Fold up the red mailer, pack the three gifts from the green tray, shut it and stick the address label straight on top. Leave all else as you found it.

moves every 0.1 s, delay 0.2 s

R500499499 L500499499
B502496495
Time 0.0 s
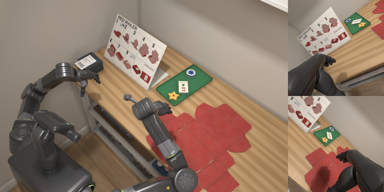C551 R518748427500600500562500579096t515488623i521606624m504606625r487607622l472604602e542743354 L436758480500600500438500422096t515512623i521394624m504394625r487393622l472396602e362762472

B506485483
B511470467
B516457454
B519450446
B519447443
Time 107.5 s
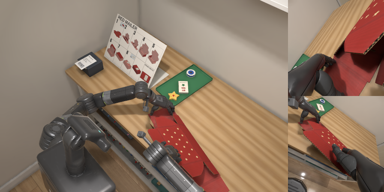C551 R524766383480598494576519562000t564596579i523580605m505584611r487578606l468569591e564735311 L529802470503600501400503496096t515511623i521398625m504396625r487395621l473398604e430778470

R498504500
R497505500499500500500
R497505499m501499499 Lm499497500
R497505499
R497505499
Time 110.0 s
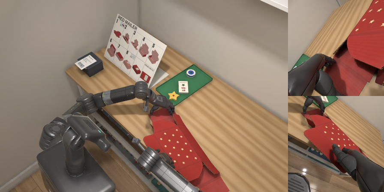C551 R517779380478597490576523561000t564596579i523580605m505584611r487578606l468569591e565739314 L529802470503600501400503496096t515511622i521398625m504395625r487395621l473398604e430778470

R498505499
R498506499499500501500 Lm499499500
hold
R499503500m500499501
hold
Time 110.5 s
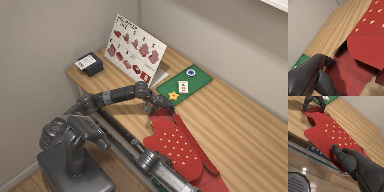C551 R516782379478597489577524560000t564596579i523580605m504585610r487578606l468569591e565740315 L529802470503600501400503497096t515511622i521398625m504395625r487395621l473398604e430778470

hold
hold
Rm501499501 Lm499499501
Lt502494501
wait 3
Rm500500501 L499512500m499500501
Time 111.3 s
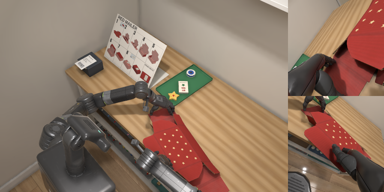C551 R516782379478597489577524560000t564596579i523580605m505584611r487578606l468569591e565741316 L529802470503600501400503497096t515511622i521398625m504395625r487395621l473398604e430778470

hold
hold
hold
hold
Lm499501501
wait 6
Lt503495502
hold
Lm500501500
Rm499501500 Lm500501500
hold
R502499502500500500500
R508496505500500498500 Lt503495501
R515495508501501497500m500501501
R520497511
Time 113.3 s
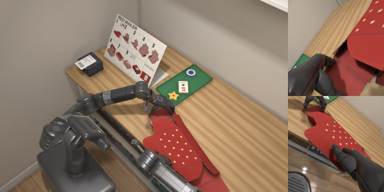C551 R516782379478597489576524560000t564596579i523580605m504584611r487578606l468569591e565741316 L529802470503600500400503497096t515511623i521398625m504396625r487395621l473398604e430778470

R524500513500500499500 Lm499501501
R525501513
R525502513
R525504514m501501500
R525506514 Lm499502502
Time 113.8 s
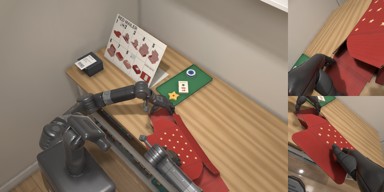C551 R528781385481598490577521560000t564596579i523580605m504584611r487578606l468569591e565742312 L529802470502600501400502497096t515511623i521398625m504395625r487395621l473398604e430778470

R525507514
R525507513e500502497 Lt503495501
R524508513m500501501
R524508513
R524509513
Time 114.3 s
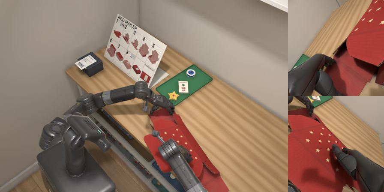C551 R541784392481598489577521560000t564596579i523580605m505584611r487578606l468569591e565744311 L529802470503600501400503497096t515511622i521398625m504396626r487395621l473398604e430778470

R521509511
R518509510m499501501 Lm499501500
R512507507
R506504503
hold
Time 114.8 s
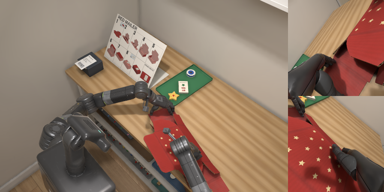C551 R551788397481598490577521560000t564596579i523580605m505583611r487578606l468569591e565746312 L529802470503600501400503497096t515511622i521398625m504396626r487395621l473398604e430778470

Rm500503501
R499501500
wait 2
Rm500503502 Lm500502501
hold
R499503500
R498505500m500504502
R498507500
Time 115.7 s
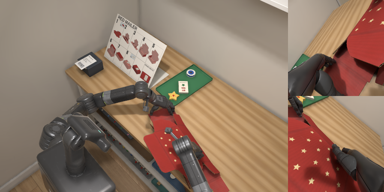C551 R553788398482598490577521560000t564596579i523580605m505584611r487578606l468569591e565746312 L529802470503600501400503497096t515511622i521398625m504395625r487395621l473398604e430778470

R499507500
R499507501
R499507500
R499508500499500502500m500506503
R498508500
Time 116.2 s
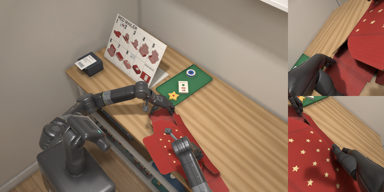C551 R553790398482598491578520560000t564596579i523580605m505582610r487578606l468569591e564747312 L529802470503600501400503497096t515511622i521398625m504395625r487395621l473398604e430778470

R498509500m501508505
R498509500
R501500501500500500500m501510506
hold
Rm500510505 Lm499503502
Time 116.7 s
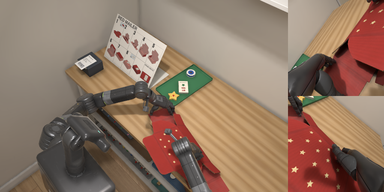C551 R553791399482598491578519560000t564596579i523580605m505581608r487578606l468569591e564748312 L529802470503600501400503496096t515511622i521398625m504395625r487395621l473398604e430778469

Rm500507503
hold
R499503500
Rm500505502
hold
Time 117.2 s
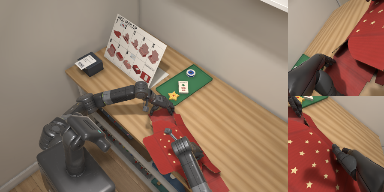C551 R553790399483598492578518560000t564596579i523580605m505586612r487578606l468569591e564747312 L529802470503600501400503497096t515511622i521398625m504395626r487395621l473398604e430778470

hold
Lm500503500
Rm499504502
Rm499504501
Rm499503501
hold
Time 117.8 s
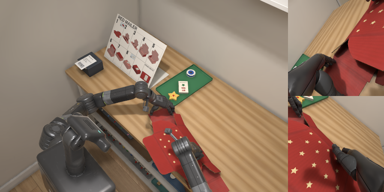C551 R553790399483598492578519560000t564596579i523580605m505586612r487578606l468569591e564747312 L529802470503600501400503497096t515511622i521398625m504395625r487395621l473398604e430778470

hold
Rm500502501
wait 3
Rm500501502
Lm499503502
hold
hold
Rm500501501
hold
hold
Rm500500501
hold
Lm499503501
hold
hold
Rm500499501
hold
Lm499503500
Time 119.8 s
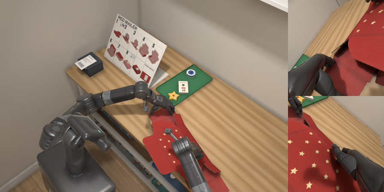C551 R554790399483598492578519560000t564596579i523580605m505585611r487578606l468569591e564747312 L529802470503600501400503497096t515511622i521398625m504396625r487395621l473398604e430778470

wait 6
Lm500503502
hold
hold
hold
hold
Rm500499501 Lm499502501
hold
hold
R497500498499500501500m500499500
R493496496498500502500
R488491493498500503500
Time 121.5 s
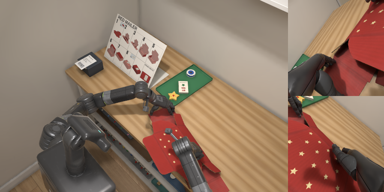C551 R554790399483598491578519560000t564596579i523580605m505584611r487578606l468569591e564747312 L529802470503600501400503497096t516511622i521398625m504396625r487395621l473398604e430778470

R481486490
R477483488499499501500
R474483487
R475483487
R475482487
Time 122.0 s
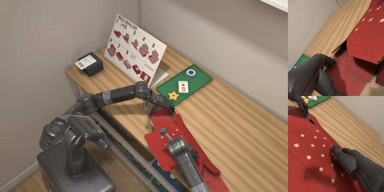C551 R544783394480597489577522560000t564596579i523580605m505584611r487578606l468569591e565744312 L529802470503600501400503497096t515511622i521398625m504396625r487395621l473398604e430778470

R476482488
R476481489e500486504
R477479489
R479477489m499500501
R483475491e498478502
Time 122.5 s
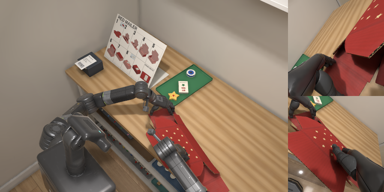C551 R531774387481598489577522560000t564596579i523580605m505584611r487578606l468569591e565738313 L529802470503600501400503497096t515511622i521398625m504396625r487395621l473398604e430778470

R493474496502499500500e497476494
R504473501505498500500m501500499 Lm500501501
R514475505506498500500m501500499
R519476507507498500500
R522478510506498499500
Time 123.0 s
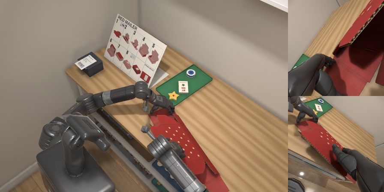C551 R530761386481598494576518563000t564596579i523580605m505584611r487578606l468569591e563730310 L529802470503600501400503497096t516511622i521398625m504396625r487395621l473398604e430778469

R523481512505498498500
R525482513504499498500
R526483514504499499500
R526484514503499499500e500496499
R525486514503499498500
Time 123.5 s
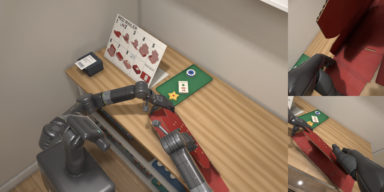C551 R541751391483599502574511566000t564596579i523580605m505584611r487578606l468569591e563730307 L529802470503600501400503496096t516511622i521398625m504396625r487395621l473398604e430778469

R526487515504499498500 Lm499501500
R527487515504499498500
R527490515503500498500
R528492515503500498500 L498511499
R528494516503499498500
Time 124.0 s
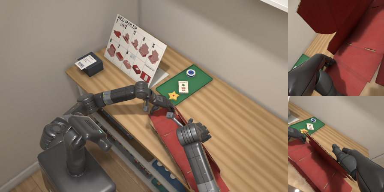C551 R556744399486599508573505568000t564596579i523580605m505584611r487578606l468569591e563729309 L529802470502600501400503497096t516511622i521398625m504395625r487395621l473398604e430778470

R528496515503499497500 Lm499502501
R527497515503499497500 L498511500
R528498515502500497500
R528500515502500497500
R527502515502499498500
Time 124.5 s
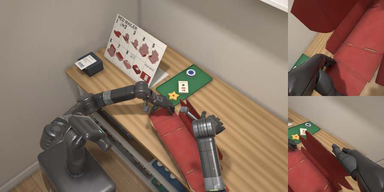C551 R571742407490599512572499569000t564596579i523580605m505584611r487578606l468569591e564730314 L529802470502600501400502497096t515511622i521398625m504395625r487395621l473398604e430778470

R528503515503499498500
R528504515503499497500 Lm500502502
R528506515
R527508515502499498500
R527510515503499498500
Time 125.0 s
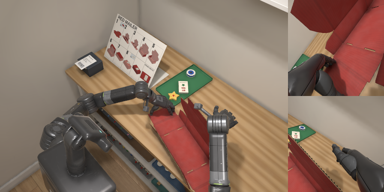C551 R587744415493599515571494570000t564596579i523580605m505584611r487578606l468569591e564732320 L529802470503600501400503497096t516511622i521398625m504396625r487395621l473398604e430778470

R527510514503500497500
R527511514502500497500
R526513513502499498500
R521512511502499498500
R516509508502500498500e498502507
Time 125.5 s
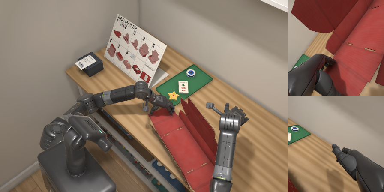C551 R601750422496598519569489571000t564596579i523580605m505584611r487578606l468569591e564736327 L529802470503600501400503497096t516511622i521398625m504396626r487395621l473398604e430779470

R508505505
Lm499502500
L498512499m499501500
R500499500
hold
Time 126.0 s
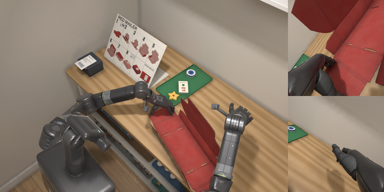C551 R605753424498598520569487571000t564596579i523580605m505584611r487578606l468569591e563736329 L529802470503600501400503497096t516511622i521398625m504396625r487395621l473398604e429778469

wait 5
R499499500
hold
hold
hold
hold
Lm499501501
hold
hold
hold
hold
Lm499501502
hold
hold
hold
hold
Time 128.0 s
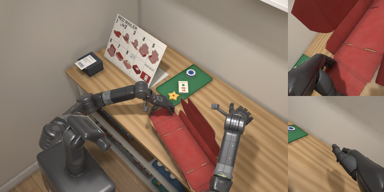C551 R605752424498598520569487571000t564596579i523580605m505584611r487578606l468569591e563736329 L529802470503600501400503497096t516511622i521398625m504396626r487395621l473398604e429778469

hold
Lm499501500
hold
hold
hold
hold
hold
Lm500501501
hold
hold
hold
hold
hold
hold
hold
hold
hold
hold
Lm499501501
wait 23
Lm500500501
hold
hold
hold
hold
hold
Lm499500500
hold
hold
hold
hold
hold
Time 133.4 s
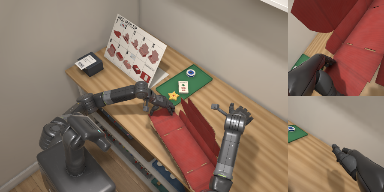C551 R605752424498598520569487571000t564596579i523580605m505584611r487578606l468569591e563736329 L529802470503600500400503497096t516511622i521398625m504395625r487395621l473398604e430778469

hold
Lm499501501
hold
hold
hold
hold
hold
Lm500501502
hold
hold
hold
hold
hold
hold
Lm499500500
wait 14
Rt504496503i499501504m500499500
Rt513472519i498508514m500491497r500493497l500498499
Rt503441537i495517519m500471485r501477488l502489496
Rt470415542i493521514m501465472r503466472l507477486
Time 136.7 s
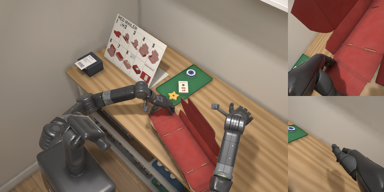C551 R605752424498598520569487571000t566594581i523581607m505583611r487578606l468569591e563736329 L529802470503600501400503497096t516511622i521398625m504396625r487395621l473398604e430778469

Rt442417527i494513506m501472471r503471465l509474475
Rt452448510i497504501l511483476
Rt470473498i499502500m500497492r501495486l507494484
Rt489490497m500498494
Rt494495498i500502499l501499497
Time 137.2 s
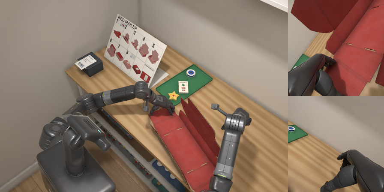C551 R605752424498598520569487571067t521493625i515603624m506545578r490541568l478540564e563736329 L529802470503600501400503497096t516511622i521398625m504396625r487395621l473398604e430778469

Rt497498499r500500499l501500498
Rl500500498
R500499498t499508501i499498500
R504499489501500501500t500514501i500493500
R508499478502501502500t500515500i500490500
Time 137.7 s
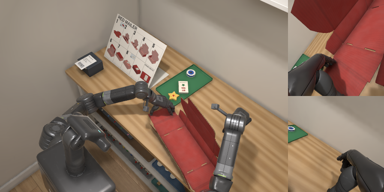C551 R605752424498598520569487571068t515489623i515600625m506544574r490540566l479540560e563736328 L529802470503600501400503497096t516511622i521398625m504396625r487395621l473398604e430778469

R513499466504503504500t500513494
R515498458505504504500t500507495i500492492
R517499454504504505500t500504494i500496494
R516500455504503505500t500503500i500497498e500505463 Lm500501501
R514503457505503505500t500510499i501491499m500500498r500500498l500500498
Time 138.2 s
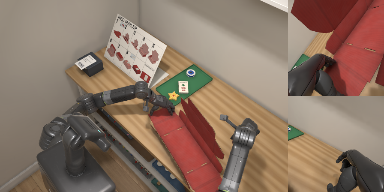C551 R612752407493596527573486567042t516508619i515585620m506544574r490540566l479540560e564740313 L529802470503600501400503497096t515511622i521398625m504395625r487395621l473398604e430778469

R510508460505503506500t501500499i500499498m501500500r500499500l500499500
R501521468506503507500t499498498m500500501r500500501
R492534476507503509500t499495499i499505498r500500501
R488541479508503510500
R488542479509502510500
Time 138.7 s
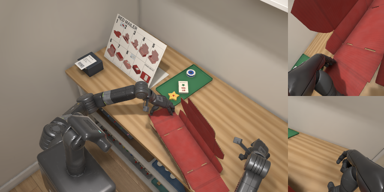C551 R615758389486592536578488562039t515510617i515584618m506544574r490540566l478539560e563744298 L529802470503600501400503496096t516511622i521398625m504395625r487395621l473398604e430778470

R488542479509502510500e486512465
R487542481508502510500
R480540489507502508500
R473538498505501505500
R470536504505500504500
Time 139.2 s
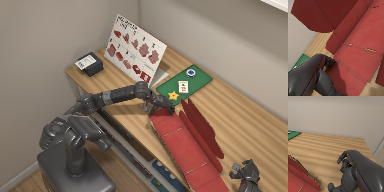C551 R606782379472581551582493556040t515509617i515585618m506544575r490540566l478539560e555753277 L529802470503600501400503496096t515511622i521398625m504395625r487395621l473398604e430778470

R471534506504500504500
R473526510503500503500
R478514514
R486506511
R495501505
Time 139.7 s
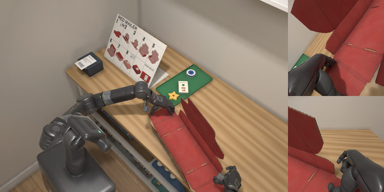C551 R593796382468576557583493556040t515509617i515585618m506544575r490540566l478539560e552756272 L529802470503600501400503496096t515511622i521398625m504395625r487395621l473398604e430778469

hold
hold
hold
hold
R500500501
hold
R500500501
hold
Lm500502501
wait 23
R496500501
R492500501
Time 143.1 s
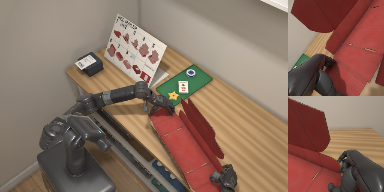C551 R591797384468576556583494556040t515509617i515585618m506544575r490540566l478539560e552757273 L529802470503600501400503496096t515511622i521398625m504395625r487395621l473398604e430778469

R489499500499500499500
R488499498
R486499496
R486500494
R486500494 Lm500503501
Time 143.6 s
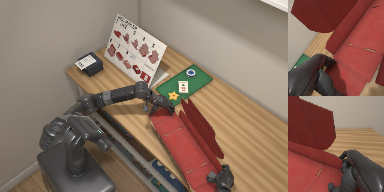C551 R586797383469577556583493556041t515509617i515585618m506544575r490540566l478539560e551755271 L529802470503600501400503496096t516511622i521398625m504395625r487395621l473398604e430778469

R485500496
R485500498
R484500499
R485499501i500498500
R485499503i501497500
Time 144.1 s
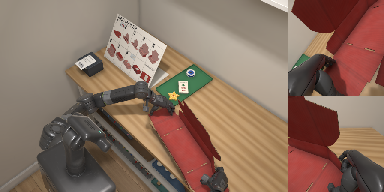C551 R579797381469577556583493556041t515509617i515587618m506544575r490540566l478539560e548753267 L529802470503600501400503496096t515511622i521398625m504396625r487395621l473398604e430778469

R485499505
R485498506i501497500
R486498508i501497500 L498512500
R487498509
R488498511
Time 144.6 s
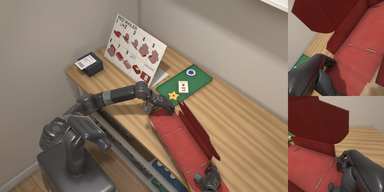C551 R572797383469577556583493556041t515509617i515585618m506544575r490540566l478539560e548754266 L529802470503600501400503496096t515511622i521398625m504396625r487395621l473398604e430778469

R490497512
R491497513i500499500e506503509
R492497514
R494498515
R495498515 Lm500503502
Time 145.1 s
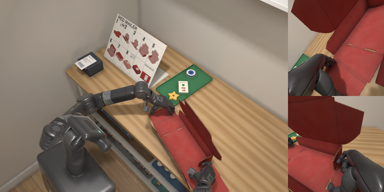C551 R567796389469577556583493556040t515509617i515584618m506544575r490540566l478539560e551756270 L529802470503600501400503497096t515511622i521398625m504396625r487395621l473398604e430778470

R497498515i500501500
R498498515
R500499513
R501499511i500501500
R500500507i500501500 Lm500502501
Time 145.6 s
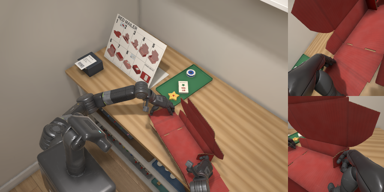C551 R565795395469577556583493556040t515509617i515584618m506544575r490540566l478539560e553759275 L529802470503600501400503497096t515511622i521398625m504396626r487395621l473398604e430778470

R500500503
Ri500501500
Lm500502500
hold
hold
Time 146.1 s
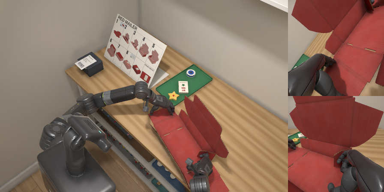C551 R566795397469577556583493556040t515509617i515585618m506544575r490540566l478539560e554760278 L529802470503600501400503496096t515511622i521398625m504396626r487395621l473398604e430778470

Ri500501501
hold
hold
Ri501501500
hold
hold
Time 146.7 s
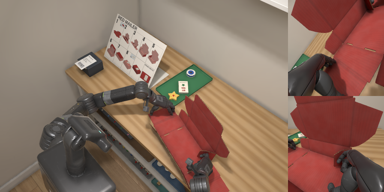C551 R566795397469577556583493556041t515509617i515586619m506544575r490540566l478539560e554760278 L529802470503600501400503496096t515511622i521398625m504395625r487395621l473398604e430778470

Ri500500499
hold
hold
hold
hold
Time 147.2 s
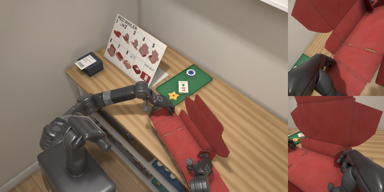C551 R566795397469577556583493556041t515509617i515585618m506544575r490540566l478539560e554760278 L529802470503600501400503496096t515511622i521398625m504395625r487395621l473398604e430778470

hold
hold
hold
Lm500503502
hold
hold
Ri499500501
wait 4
Ri501500500
Lm500502500
hold
hold
hold
